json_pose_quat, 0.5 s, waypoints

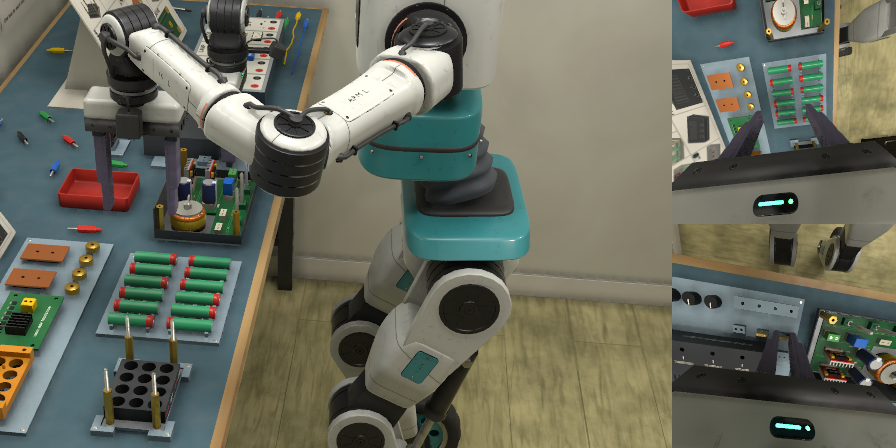R 360 -104 32, 0 0 -100, 5 100 0, 18. L 446 297 163, 0 0 -100, -100 6 0, 80. Base. Camera 178 1660 984, -1 -85 -53, -100 -1 4
{"right": {"position": [0.360, -0.104, 0.032], "rotation": [0.001, -0.027, -1.000, 0.000], "gripper": 0.018}, "left": {"position": [0.446, 0.297, 0.163], "rotation": [0.001, -0.686, 0.728, -0.001], "gripper": 0.080}, "base": [0.000, 0.000, 0.000]}

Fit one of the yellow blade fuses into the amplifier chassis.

{"right": {"position": [0.360, -0.096, 0.101], "gripper": 0.000}}
